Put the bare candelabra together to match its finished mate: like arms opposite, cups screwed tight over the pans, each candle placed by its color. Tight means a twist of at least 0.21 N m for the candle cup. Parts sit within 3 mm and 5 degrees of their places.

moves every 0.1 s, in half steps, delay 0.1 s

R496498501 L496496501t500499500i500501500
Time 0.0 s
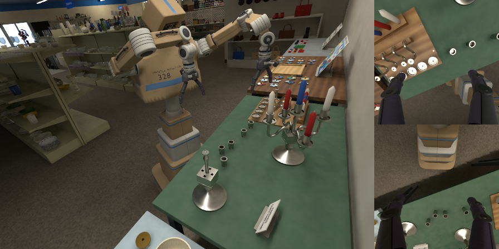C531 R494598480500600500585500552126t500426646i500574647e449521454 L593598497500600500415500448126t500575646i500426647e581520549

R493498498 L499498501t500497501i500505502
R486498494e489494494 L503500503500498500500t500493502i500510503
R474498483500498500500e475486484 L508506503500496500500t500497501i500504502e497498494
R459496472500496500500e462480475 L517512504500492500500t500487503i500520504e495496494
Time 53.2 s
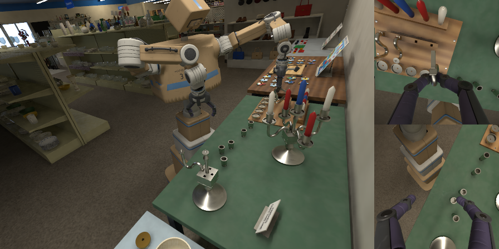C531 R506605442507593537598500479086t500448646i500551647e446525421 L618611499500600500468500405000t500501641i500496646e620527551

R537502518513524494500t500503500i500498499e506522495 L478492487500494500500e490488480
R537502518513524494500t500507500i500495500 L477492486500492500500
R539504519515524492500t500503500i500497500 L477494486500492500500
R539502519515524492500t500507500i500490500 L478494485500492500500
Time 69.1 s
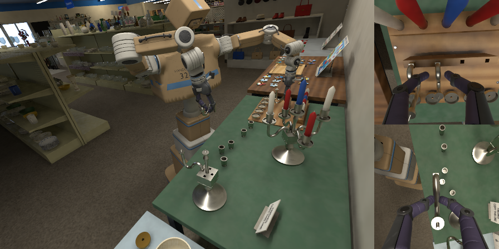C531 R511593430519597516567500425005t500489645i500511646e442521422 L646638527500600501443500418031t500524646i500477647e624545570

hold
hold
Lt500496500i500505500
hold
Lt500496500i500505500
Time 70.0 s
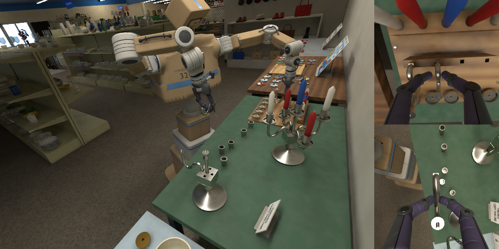C531 R511593430519597516567500425005t500489645i500511646e442521422 L646638527500600501443500418016t500517646i500484647e624545571

Lt500496500i500505500
Lt500501500i500505500
Li500505500
Lt500498500i500503499
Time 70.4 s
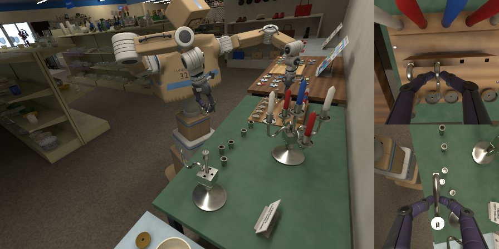C531 R511593430519597516567500425005t500489645i500511646e442521422 L646638527500600501443500418010t500516646i500489647e624545571

Lt500493498i500507496
Lt500490497i500511495
Li500511495
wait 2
Lt500484493i500522488
Lt500474486i500536476
Lt500468480i500543466
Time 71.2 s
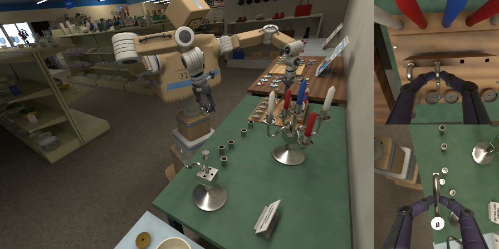C531 R511593430519597516567500425005t500489645i500511646e442521422 L646638527500600501443500418006t500514646i500491646e624545571

Li500543466
Li500543466
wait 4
L497494500
hold
hold
hold
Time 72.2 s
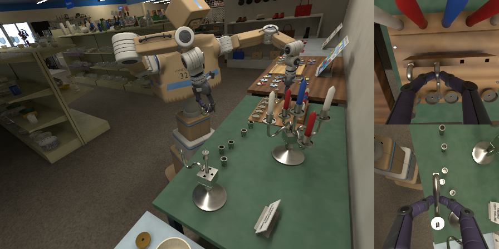C531 R511593430519597516567500425005t500489645i500511646e442521422 L646638527500600501443500418005t500512645i500491646e624545571

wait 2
L496494501
L496492501
hold
L497490503
L497490503
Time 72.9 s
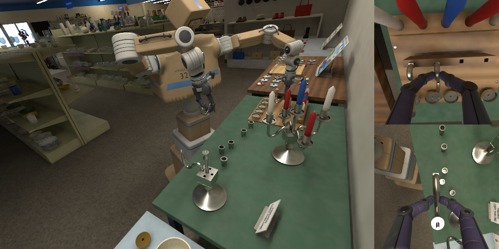C531 R511593430519597516567500425005t500489645i500511646e442521422 L646637527500600501443500418005t500512645i500491646e624545571

L497490500
L497490500
L497486500
L496484501
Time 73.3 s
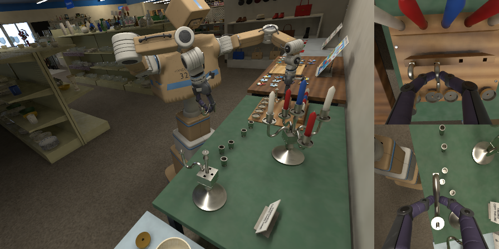C531 R511593430519597516567500425005t500489645i500511646e442521422 L646636527500600501443500418005t500512645i500491646e624544571

L497484500
L499484501
L499484501
L496484501
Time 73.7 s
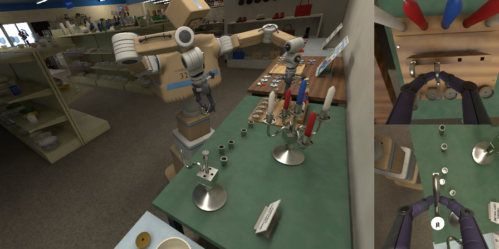C531 R511593430519597516567500425005t500489645i500511646e442521422 L646633527500600501443500418005t500512645i500491646e623544571

L496484501
L497484500
L497484500
L497484500
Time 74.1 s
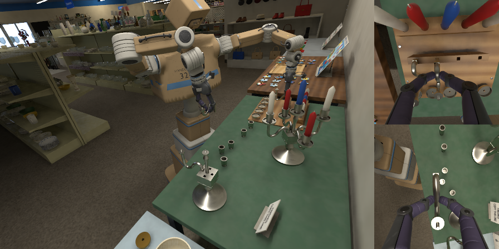C531 R511593430519597516567500425005t500489645i500511646e442521422 L646631527500600500443500418005t500512645i500491646e623543572

L496484501
L496484501
L497484500
L499486501
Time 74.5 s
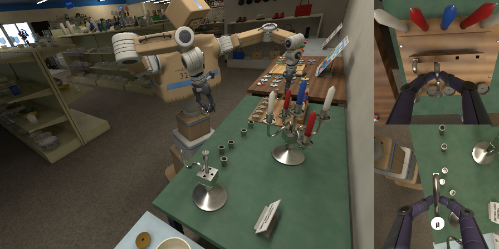C531 R511593430519597516567500425005t500489645i500511646e442521422 L646629527500600500443500418005t500512645i500491646e623542572

L499486501
L497488503
L496490501
hold
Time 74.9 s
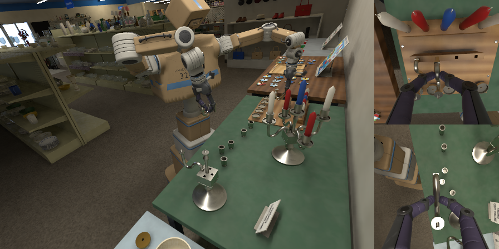C531 R511593430519597516567500425005t500489645i500511646e442521422 L646627527500600500443500418005t500512645i500491646e623542573

L497494500
hold
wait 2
L496490501
L494482500
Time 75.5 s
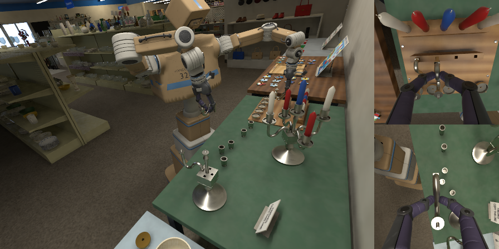C531 R511593430519597516567500425005t500489645i500511646e442521422 L646626527500600501443500418005t500512645i500491646e623542572

L490468498
L486458496
L476452492500504500500
L465452488500510500500
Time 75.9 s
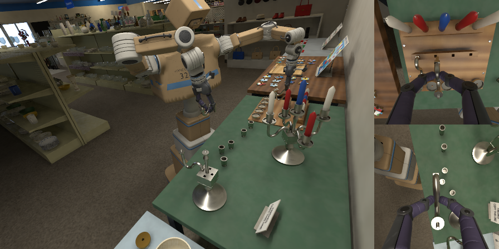C531 R511593430519597516567500425005t500489645i500511646e442521422 L645620526500600500443500418005t500512645i500491646e623540573

L457456482501516501500
L450460477501518501500
L446468476501520501500
L447472477500522500500
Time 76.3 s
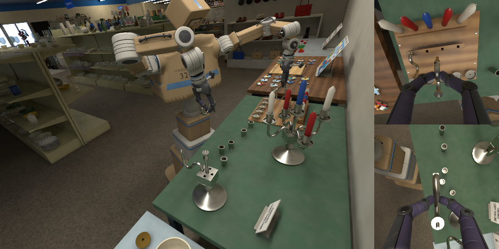C531 R511593430519597516567500425005t500489645i500511646e442521422 L636612522500600500434500425004t500512645i500491646e622534572

L447474477500522500500
L443474476500522500500e493472477
L443476476501522501500e489464472
L442476474500524503500e489462472
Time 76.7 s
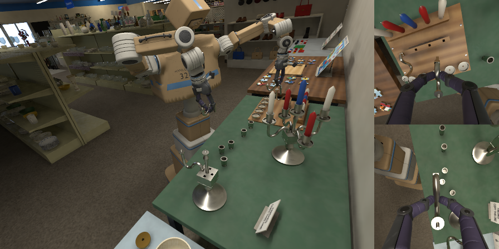C531 R511593430519597516567500425005t500489645i500511646e442521422 L625608517501600501423501436004t500512645i500491646e621529569

L443476476500524503500e490468471
L445478477499524501500
L445482477499524501500
L447482477501522501500
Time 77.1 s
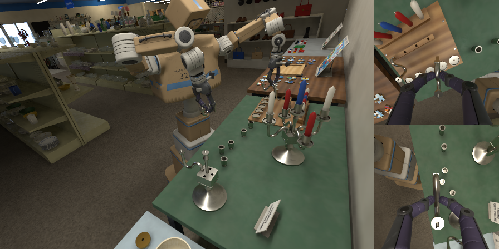C531 R511593430519597516567500425005t500489645i500511646e443521422 L614604512501600500413501450004t500512645i500491646e619523564

L449482479501524501500
L449482479500524500500
L453484480499524501500
L453484480500524503500
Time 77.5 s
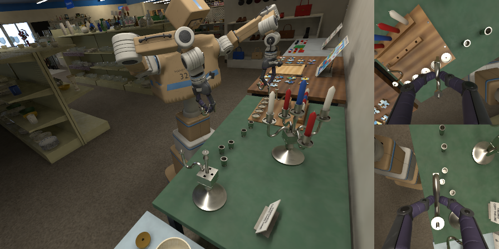C531 R511593430519597516567500425005t500489645i500511646e443521422 L604601507501600501406501466004t500512645i500491646e617519558

L454486482500524503500
L454488485500524500500e483480469
L455490486500524500500e483480469
L458490486500522500500e485484471
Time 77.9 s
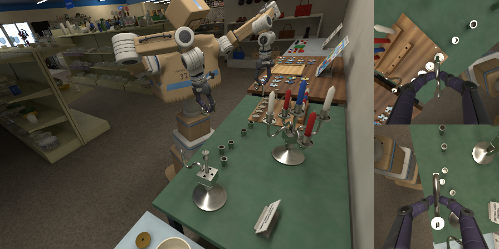C531 R511593430519597516567500425005t500489645i500511646e443521422 L595599503501600501401501483004t500512645i500491646e614515552

L460492485499522501500
L460492485501524501500
L460492485501524501500
L458492486500524500500
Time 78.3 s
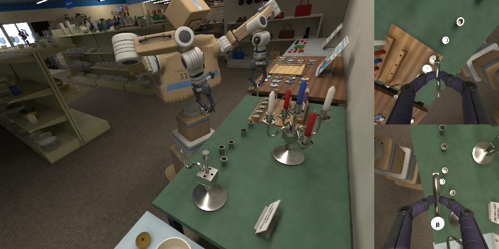C531 R511593430519597516567500425005t500489645i500511646e443521422 L587598500500600501400500500004t500512645i500491646e611512547

L458492486499524501500
L458492486499524501500
L461492487500522500500
L461492487500522500500
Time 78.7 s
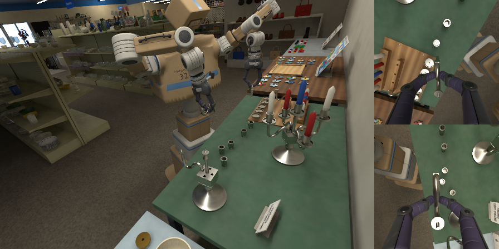C531 R511593430519597516567500425005t500489645i500511646e443521422 L579597497500600500401500517004t500512645i500491646e608510541

L465492488501520501500
L472494493501516501500
L482496495500510500500
L490496498499506501500
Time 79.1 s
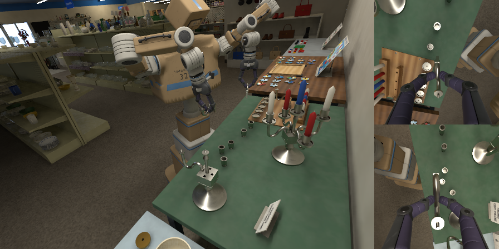C531 R511593430519597516567500425005t500489645i500511646e443521422 L572596494500600501405500530004t500512645i500491646e604508535

L494496500499504501500
hold
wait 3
L500498503
L500500503
